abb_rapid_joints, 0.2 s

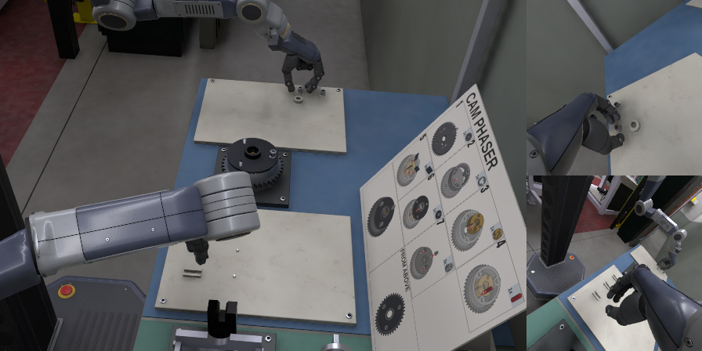R joints 67 68 -91 90 105 -87 -89, 388 -237 114, 1 0 -100, -34 94 0, 10, tips 15 35 125, 23 59 125, 6 60 125, -10 40 66, -21 39 60. L joints 67 33 -71 84 19 -60 21, 538 343 17, 0 -1 -100, -97 -24 0, 25, tips 14 -27 124, 23 -67 126, 7 -67 125, -10 -40 66, -22 -39 59. Torso joints 705. Base. Camera 487 -793 802, -1 73 -69, 100 6 4
T_ROB_R: MoveAbsJ [67.5,67.6,-91.5,90.0,104.6,-86.6,-88.6], vmax, fine, tool0;
T_ROB_R: g_MoveTo 9.9;
T_ROB_R: Set_thumb [14.8,34.6,124.7];
T_ROB_R: Set_index [23.4,59.3,125.4];
T_ROB_R: Set_middle [6.3,59.8,125.5];
T_ROB_R: Set_ring [-9.5,40.1,65.8];
T_ROB_R: Set_little [-21.0,38.8,59.8];
T_ROB_L: MoveAbsJ [66.5,33.4,-71.1,84.0,19.3,-60.1,21.2], vmax, fine, tool0;
T_ROB_L: g_MoveTo 24.6;
T_ROB_L: Set_thumb [14.4,-27.2,124.5];
T_ROB_L: Set_index [23.4,-66.9,125.6];
T_ROB_L: Set_middle [6.7,-66.7,125.1];
T_ROB_L: Set_ring [-9.7,-40.5,66.2];
T_ROB_L: Set_little [-21.6,-39.3,59.0];
Set_torso [704.8];
Set_base [0.0,0.0,0.0];

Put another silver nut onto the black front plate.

T_ROB_R: g_MoveTo 10.5;
T_ROB_R: Set_thumb [15.0,35.3,124.7];
T_ROB_R: Set_middle [6.4,59.7,125.5];
T_ROB_R: Set_ring [-9.6,40.2,65.3];
T_ROB_R: Set_little [-20.8,38.7,59.9];
T_ROB_L: MoveAbsJ [66.4,33.4,-71.0,83.5,19.2,-59.6,21.1], vmax, fine, tool0;
T_ROB_L: g_MoveTo 24.8;
T_ROB_L: Set_thumb [14.5,-27.1,124.5];
T_ROB_L: Set_index [23.6,-67.6,125.3];
T_ROB_L: Set_middle [6.7,-66.8,125.0];
T_ROB_L: Set_ring [-9.8,-40.5,65.6];
T_ROB_L: Set_little [-21.4,-39.3,59.0];
